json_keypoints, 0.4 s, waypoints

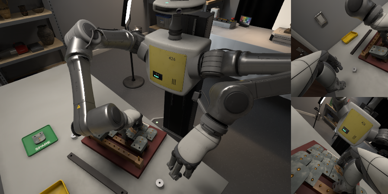R 481 73 47, -6 -2 -100, -99 -13 6, 60, tips 12 13 134, 26 90 136, 7 90 136, -10 43 72. L 527 330 127, 0 0 -100, -97 23 0, 35, tips 14 -25 134, 25 -76 135, 7 -77 135, -11 -43 71. Base. Camera 772 408 589, -58 -50 -64, -63 78 -4
{"right": {"points": [488.3, 75.2, 166.5, 520.8, 78.0, 44.2, 441.2, 67.9, 49.2], "thumb": [12.4, 13.0, 134.3], "index": [25.6, 89.6, 135.8], "middle": [6.5, 89.7, 135.6], "ring": [-10.4, 43.5, 71.7]}, "left": {"points": [526.6, 330.2, 247.3, 499.5, 336.0, 127.3, 553.5, 323.2, 127.3], "thumb": [14.3, -24.9, 134.5], "index": [25.4, -76.3, 135.3], "middle": [6.7, -76.8, 135.3], "ring": [-10.7, -43.4, 71.3]}, "base": [0.0, 0.0, 0.000]}

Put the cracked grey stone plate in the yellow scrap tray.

{"right": {"points": [488.9, 74.9, 163.1, 521.7, 77.8, 40.7, 441.2, 67.5, 45.9], "thumb": [12.6, 13.0, 134.3], "index": [25.6, 89.8, 135.8], "middle": [6.5, 88.7, 135.6], "ring": [-10.4, 43.5, 71.8]}, "left": {"points": [527.1, 330.4, 247.0, 499.8, 336.2, 127.0, 554.2, 323.3, 127.0], "thumb": [14.8, -24.9, 133.7], "index": [25.4, -76.2, 135.3], "middle": [6.6, -76.7, 134.5], "ring": [-10.7, -43.4, 71.4]}, "base": [0.0, 0.1, 0.000]}
